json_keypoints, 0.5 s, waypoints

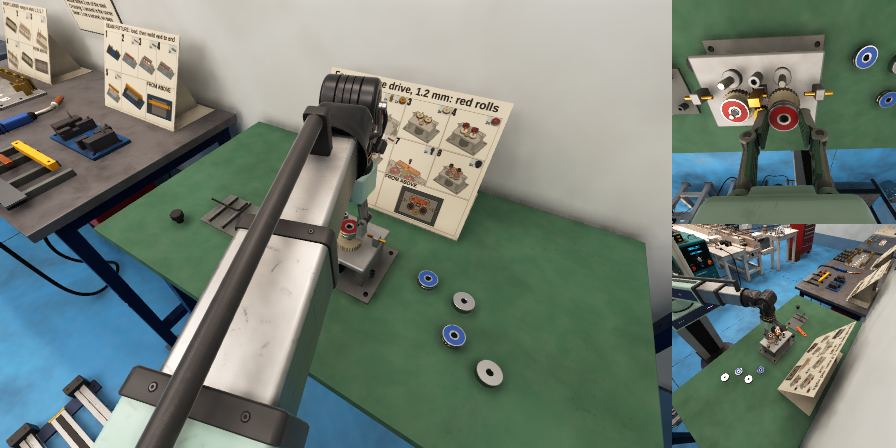R 682 186 136, -1 0 -100, 0 -100 0, 39. Base. Camera 343 -3 546, 58 37 -72, 52 -85 -2
{"arm": {"points": [682.3, 186.0, 256.0, 681.6, 215.6, 136.1, 681.5, 157.0, 135.9]}, "base": [0.0, 0.0, 0.000]}

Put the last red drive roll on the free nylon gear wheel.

{"arm": {"points": [682.4, 186.0, 235.2, 681.8, 210.8, 115.2, 681.7, 161.9, 115.1]}}
